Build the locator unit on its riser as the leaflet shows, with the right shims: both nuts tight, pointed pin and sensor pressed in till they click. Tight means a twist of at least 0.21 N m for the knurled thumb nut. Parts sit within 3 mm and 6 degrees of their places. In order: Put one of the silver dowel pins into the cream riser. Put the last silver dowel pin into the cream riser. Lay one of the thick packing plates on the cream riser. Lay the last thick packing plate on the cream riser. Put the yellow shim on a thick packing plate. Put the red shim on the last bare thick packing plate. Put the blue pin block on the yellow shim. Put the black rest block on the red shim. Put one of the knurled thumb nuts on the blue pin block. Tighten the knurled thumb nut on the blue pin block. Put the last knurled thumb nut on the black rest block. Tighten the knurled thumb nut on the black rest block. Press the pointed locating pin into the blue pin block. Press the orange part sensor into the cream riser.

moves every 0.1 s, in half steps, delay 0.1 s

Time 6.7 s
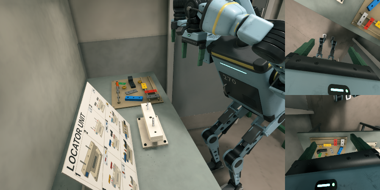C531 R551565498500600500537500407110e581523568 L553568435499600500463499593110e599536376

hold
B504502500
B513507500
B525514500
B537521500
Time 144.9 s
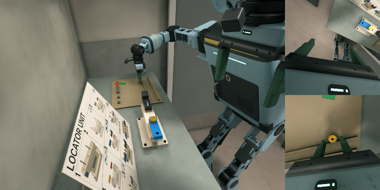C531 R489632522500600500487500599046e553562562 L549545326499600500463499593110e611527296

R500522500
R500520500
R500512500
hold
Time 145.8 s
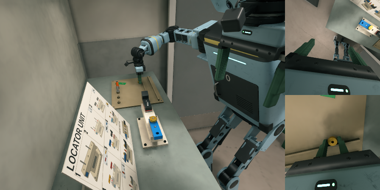C531 R489636523500600500487500599029e552562562 L549545326499600500463499593110e611527296

hold
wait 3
R500482498500498500500
R500464492500494500500
R503456482500484500500
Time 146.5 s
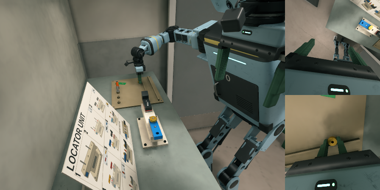C531 R489635522500600500487500599029e552562562 L549545326499600500463499593110e611527296

R503458470500476500500
R504462460500468500500
R504464456500464500500
R504468454500462498500
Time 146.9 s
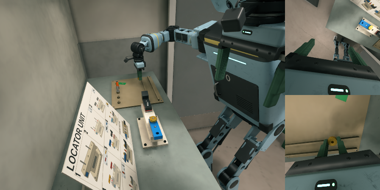C531 R490626517499600500470500596029e552562561 L549545326499600500463499593110e611527296

R504472454500462498500
R504476454500462500500
R504476454500462500500
R506478454500462500500
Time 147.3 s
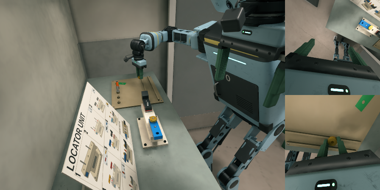C531 R491620507500600500445500583029e547562559 L549545326499600500463500593110e611527296

R506478454500462500500e475496487
R504480454500462500500e473494483
R504480454500464500500e471494481
R506482454500462498500
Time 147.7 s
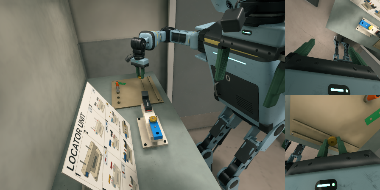C531 R492615497499600500424499564029e542562556 L549545326499600500463500593110e611527296

R504482454498462498500
R504484452498462500500
R504484454500462500500
R504484454500462500500
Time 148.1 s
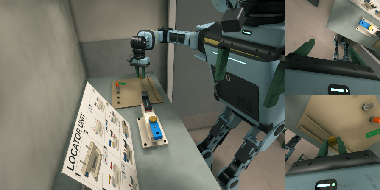C531 R493612487500600500408500540029e535561551 L549545326499600500463500593110e611527296

R504484454500464500500
R506486454500462500500
R506486454500462500500
R504486454500462500500
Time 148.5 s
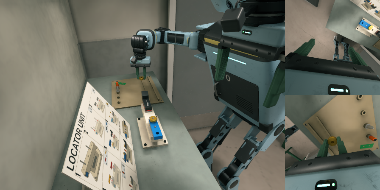C531 R494608477500600500401500513029e529561545 L549545326499600500463500593110e611527296

R504486454500462500500e471490469
R504486454500462500500
R504486454500464500500
R504488454500462500500
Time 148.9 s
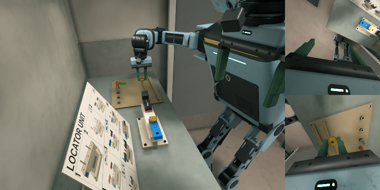C531 R495606467500600500401500485029e523560538 L549545326499600500463500593110e611527296

R504488454500462500500
R506490454500462500500
R506490454500462500500
R504490454500462500500
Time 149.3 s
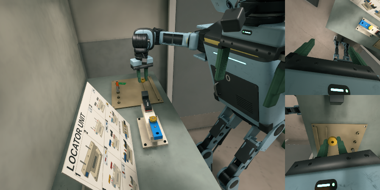C531 R496603457500600500409500458029e517559530 L549545326499600500463500593110e611527296

R504490454500462500500
R504490454500462500500e480490459
R504490454500462500500e482486461
R506490452500462500500e482492459
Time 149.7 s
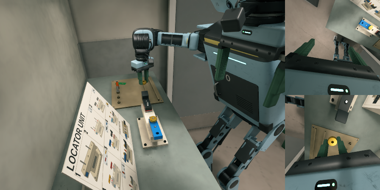C531 R497601448500600500425500434029e512558522 L549545326499600500463500593110e611527296

R506494454500462500500e482500455
R504492454500462500500e484496457
R504494454500462500500
R504494454500462500500
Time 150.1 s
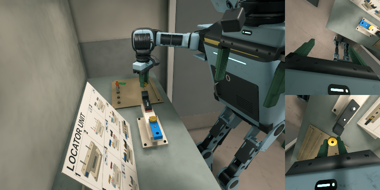C531 R499599438500600500447500415029e509557513 L549545326499600500463500593110e611527296

R506496454500464500500
R506496454500464500500
R504498454500462500500
R504500454500462500500
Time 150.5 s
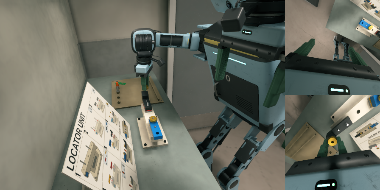C531 R500598428500600500473500404029e506556503 L549545326499600500463499593110e611527296

R504502454500462500500
R504506458500464500500
R504510460500468500500
R504516468500474500500
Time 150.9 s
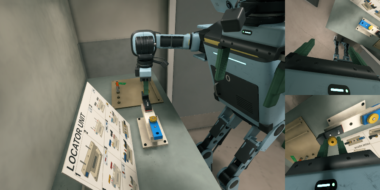C531 R501599418500600500500500400029e505557493 L549545326499600500463500593110e611527296

R503522476500480500500
R503524488
R500520496498496500500
R500510500
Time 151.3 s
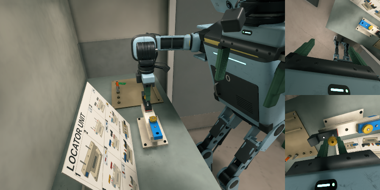C531 R502603413500600500515500401029e504559488 L549545326499600500463499593110e611527296

R500504500500500500500
hold
hold
hold
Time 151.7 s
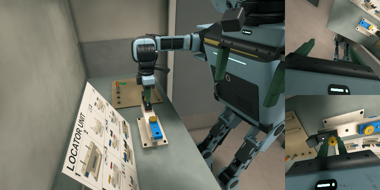C531 R502605413500600500516500401029e504560489 L549545326499600500463499593110e611527296

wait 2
R500504500
R502508500
R502510502
R500510502
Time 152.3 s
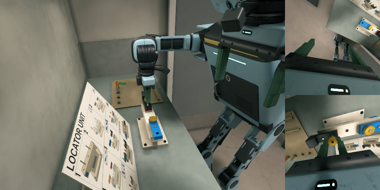C531 R502606412500600500516500401029e504560489 L549545326499600500463499593110e611527296

R500510500
R500510500
hold
hold
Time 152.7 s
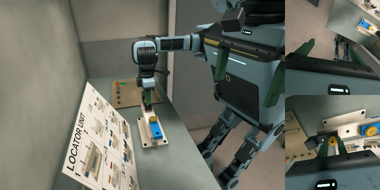C531 R502608413500600500516500401029e504561489 L549545326499600500463499593110e611527296

hold
R500504500
R500508500
R500512500
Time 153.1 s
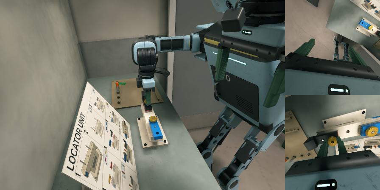C531 R502609413500600500516500401029e504562489 L549545326499600500463499593110e611527296

R500510500
R500506500
hold
hold
R500502500500546500500e500494500
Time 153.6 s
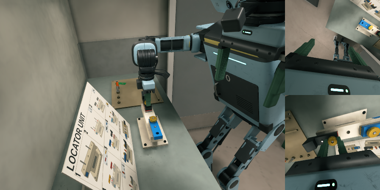C531 R502610413500600499516499401029e504563489 L549545326499600500463499593110e611527296

R500502500500592500500
R500502500500610500500
R500502500500612502500
R500502500500614502500
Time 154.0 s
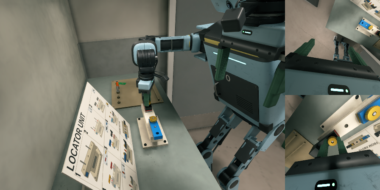C531 R502610413500600500464500407029e504562489 L549545326499600500463499593110e611527296

R500502500498612502500
R500502500498612502500
R500502500498612502500e500496502
R500502500500614502500
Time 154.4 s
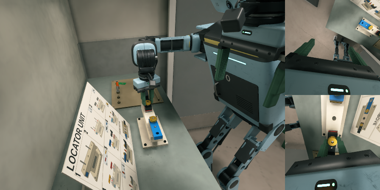C531 R502610413500600500407500463029e504563489 L549545326499600500463499593110e611527296

R500502500500612502500
R500502500500610504500
R500502500500612504500
R500502500500612502500
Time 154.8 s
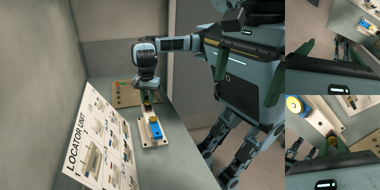C531 R502610413501600500410501544029e504563489 L549545326499600500463499593110e611527296

R500502500500612502500
R500502500500612502500
R500500500500612502500e500496500
R500500500500612502500
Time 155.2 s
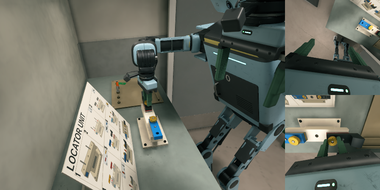C531 R502610413500600500472501596029e504563489 L549545326499600500463499593110e611527296

R500500500500612502500
R500500500500612502500
R500500500500612502500
R500500500500610502500
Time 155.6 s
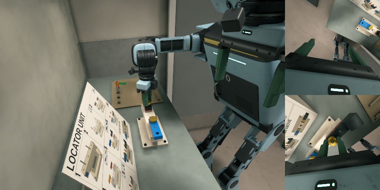C531 R502610413500600500552500585029e504563489 L549545326499600500463499593110e611527296

R500500500500604502500
R500500500500566502500
hold
hold
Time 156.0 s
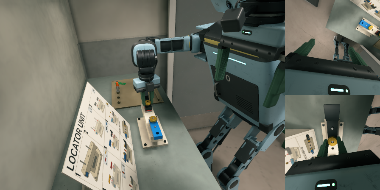C531 R502610413501600500594499533029e504564489 L549545326499600500463499593110e611527296

hold
R500500500500500502510
R500500500500500502508
hold
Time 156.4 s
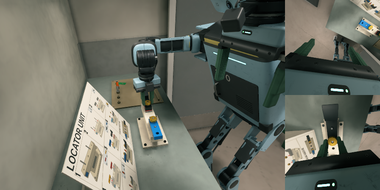C531 R502610413500600500595499532037e504564489 L549545326499600500463499593110e611527296

hold
R500500500500474500500e500492504
R500500500500426500500
R500500500500392498500
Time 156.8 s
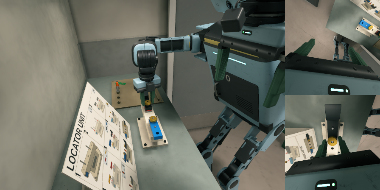C531 R502610413500600500589500545037e504563489 L549545326499600500463499593110e611527296

R500500500500382498500
R500500500502382498500
R500500500502380500500
R500500500500380500500
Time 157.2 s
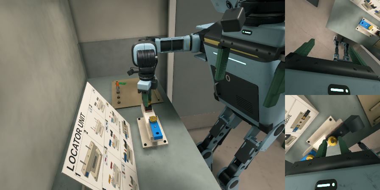C531 R502610413500600500523500597037e504563489 L549545326499600500463499593110e611527296

R500500502500380498500e500494504
R500500502500382498500
R500500500500380498500
R500500498500380500500
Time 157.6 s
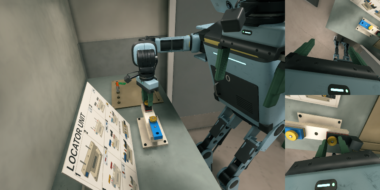C531 R502610413500600500440500580037e504563489 L549545326499600500463499593110e611527296

R500500498502380500500
R500500500502380498500
R500500500502380498500
R500500500500382498500e500494502
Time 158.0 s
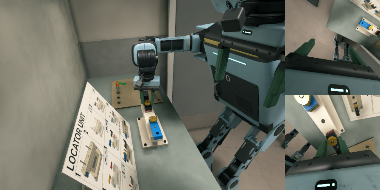C531 R502610413500600500400500503037e504563489 L549545326499600500463499593110e611527296

R500500500500380498500
R500500502500380498500
R500500500500380500500
R500500500500380500500
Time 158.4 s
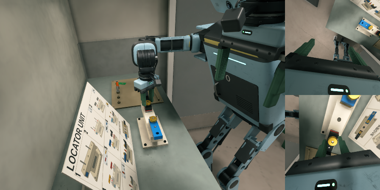C531 R502610413500600500434500425037e504562489 L549545326499600500463499593110e611527296

R500500500502378498500
R500500500502380498500e500494498
R500500500502382498500
R500500500500380498500
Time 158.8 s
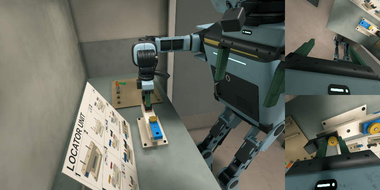C531 R502610413500600500517500401037e504562489 L549545326499600500463499593110e611527296

R500500500500380498500
R500500500500380500500
R500500500502380500500
R500500500502406500464
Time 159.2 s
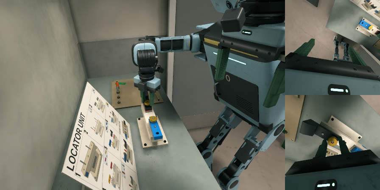C531 R502610413500600500587500450037e504562489 L549545326499600500463499593110e611527296

R500500498500454500500
hold
hold
R500500500500526500500e500494500
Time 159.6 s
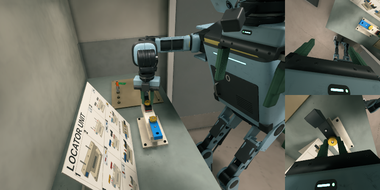C531 R502610413500600500598500480029e504563489 L549545326499600500463499593110e611527296

R500500500500572500500
R500500500498608500500
R500500500498620502500
R500500500498620502500
